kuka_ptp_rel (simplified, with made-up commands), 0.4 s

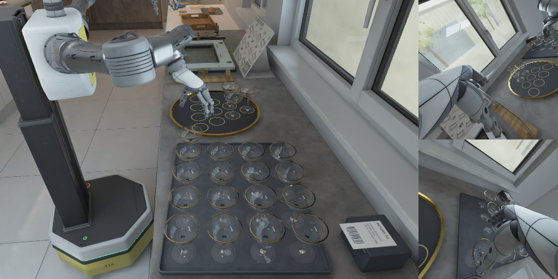R joints 78 86 -71 131 -114 98 -67, 474 -352 192, 0 0 -100, 62 -78 0, 104, tips 9 -10 133, 25 112 135, 7 112 135, -11 113 132. L joints 10 95 19 127 110 -54 3, 517 347 384, 23 -21 -95, -71 63 -31, 104, tips 9 10 133, 25 -112 135, 6 -113 135, -11 -113 131. Torso joints 684. Base. Camera 227 -1237 704, 26 77 -58, 95 -32 0

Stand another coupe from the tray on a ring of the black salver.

R: PTP_REL {A1 -5.13, A2 3.00, A3 -1.86, A4 3.56, A5 -4.91, A6 -3.86, A7 2.44}
L: PTP_REL {A1 0.12, A2 0.07, A3 -0.21, A4 -0.04, A5 0.02, A6 0.08, A7 -0.04}
